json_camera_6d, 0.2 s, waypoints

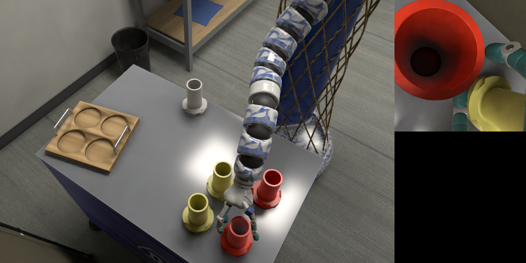R 102 301 1021, -24 93 29, -92 -31 22, 93, tips 0 -89 145, 33 18 146, -33 19 147. Camera 1115, -1 -57 -82
{"arm": {"position": [0.102, 0.301, 1.021], "rotation": [-0.295, 0.216, -0.931, -0.925, -0.309, 0.222], "gripper": 0.093, "thumb": [0.000, -0.089, 0.145], "index": [0.033, 0.018, 0.146], "middle": [-0.033, 0.019, 0.147]}}

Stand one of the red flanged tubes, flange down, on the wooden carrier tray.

{"arm": {"position": [0.101, 0.302, 1.021], "rotation": [-0.295, 0.214, -0.931, -0.924, -0.312, 0.221], "gripper": 0.093, "thumb": [0.000, -0.089, 0.145], "index": [0.033, 0.018, 0.146], "middle": [-0.033, 0.019, 0.147]}}
